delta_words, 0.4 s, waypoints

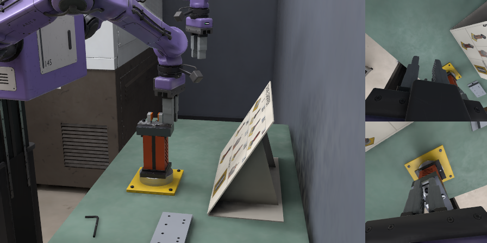R -34 389 1217, 0 100 0, -43 0 -90, 14. L 55 262 1531, 0 100 0, 50 0 -87, 28. Base. Camera 593, 0 31 95, 100 0 0

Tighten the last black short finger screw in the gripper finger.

R away 10 ccw 53 L right 0 B500500500
